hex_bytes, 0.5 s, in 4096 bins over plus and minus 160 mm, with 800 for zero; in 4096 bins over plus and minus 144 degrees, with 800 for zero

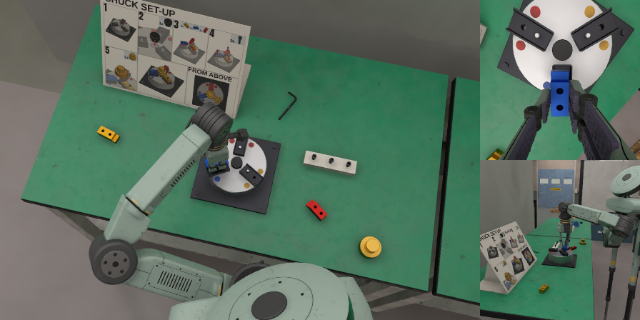R -49 1277 466, -1 100 0, 29 0 -96, 23. Base. Camera 2256, 1 94 34, 100 -1 0

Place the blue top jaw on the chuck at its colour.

83F81E861800800800FFF800800800
